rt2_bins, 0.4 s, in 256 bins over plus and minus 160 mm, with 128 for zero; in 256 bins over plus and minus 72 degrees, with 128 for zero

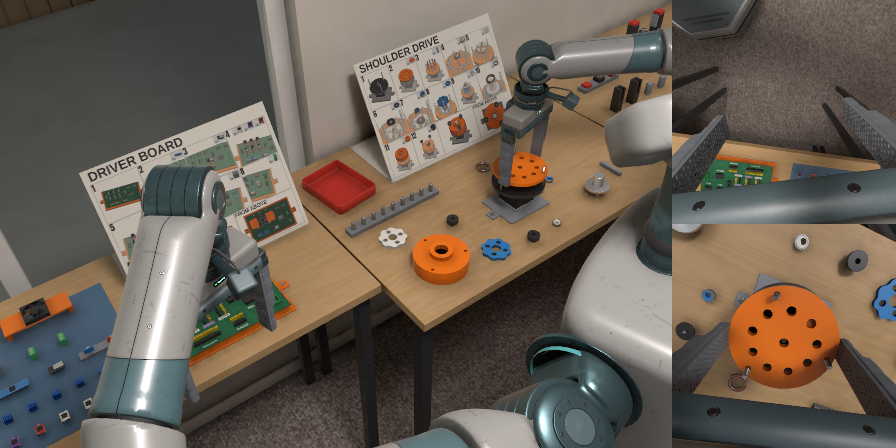R 468 -497 112, 2 -1 -100, 6 100 -1, 119. L 447 364 358, 0 0 -100, 0 100 0, 128. Base. Camera -40 654 1046, 51 -54 -66, -77 -63 -8

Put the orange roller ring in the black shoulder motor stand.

0 128 128 121 128 128 128 38 128 128 128 128 128 128 0 128 128 128
